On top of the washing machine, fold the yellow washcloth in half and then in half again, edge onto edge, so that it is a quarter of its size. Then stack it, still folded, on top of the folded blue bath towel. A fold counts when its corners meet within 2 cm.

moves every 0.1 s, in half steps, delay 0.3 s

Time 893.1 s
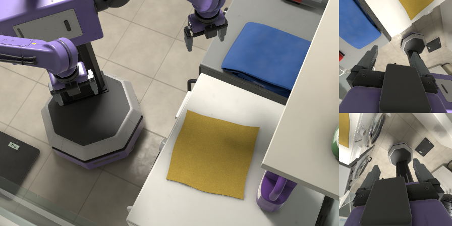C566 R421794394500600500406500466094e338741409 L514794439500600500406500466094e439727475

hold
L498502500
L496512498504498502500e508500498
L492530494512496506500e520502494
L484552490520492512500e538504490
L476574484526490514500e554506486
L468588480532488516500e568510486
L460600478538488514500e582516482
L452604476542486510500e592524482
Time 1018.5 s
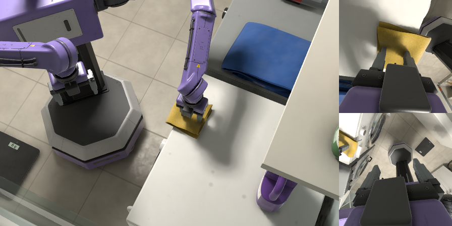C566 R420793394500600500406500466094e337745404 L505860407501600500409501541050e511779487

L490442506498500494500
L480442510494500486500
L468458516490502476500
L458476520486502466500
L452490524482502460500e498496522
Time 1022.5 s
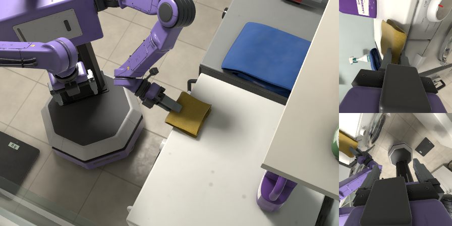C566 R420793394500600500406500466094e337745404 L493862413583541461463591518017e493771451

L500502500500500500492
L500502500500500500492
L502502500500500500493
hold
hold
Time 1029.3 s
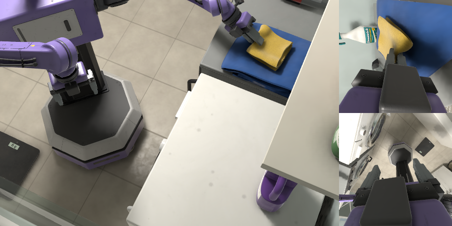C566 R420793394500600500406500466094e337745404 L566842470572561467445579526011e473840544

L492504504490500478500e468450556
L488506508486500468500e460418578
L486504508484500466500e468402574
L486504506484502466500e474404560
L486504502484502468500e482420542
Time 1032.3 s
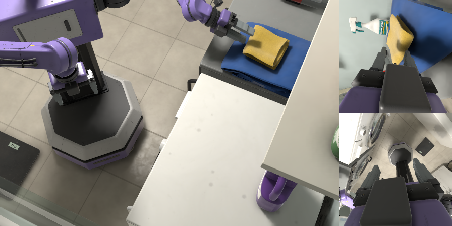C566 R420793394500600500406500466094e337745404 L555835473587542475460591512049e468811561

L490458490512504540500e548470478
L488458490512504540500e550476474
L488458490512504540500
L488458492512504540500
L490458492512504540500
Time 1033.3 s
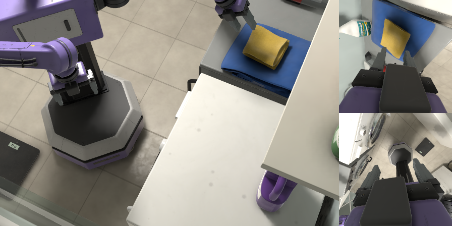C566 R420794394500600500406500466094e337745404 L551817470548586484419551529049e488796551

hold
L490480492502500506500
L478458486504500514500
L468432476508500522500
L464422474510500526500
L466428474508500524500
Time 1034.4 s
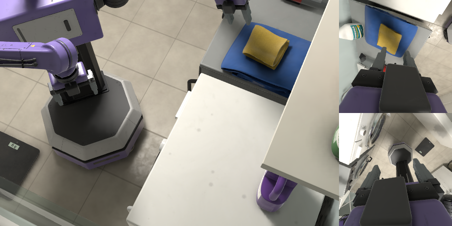C566 R420794394500600500406500466094e337745404 L543801464530595490411532532049e498787539

hold
hold
hold
hold
hold
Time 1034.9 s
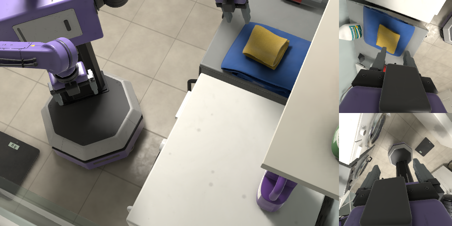C566 R420793394500600500406500466094e337745404 L543800464529595490410531532049e498786539

hold
hold
hold
hold
hold
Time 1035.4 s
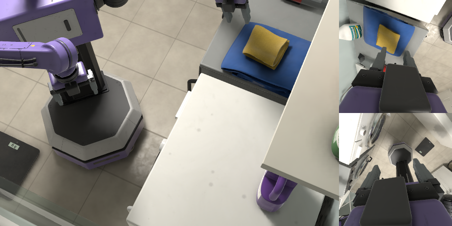C566 R420793394500600500406500466094e337745404 L543800464529595490410531532049e498786539

done
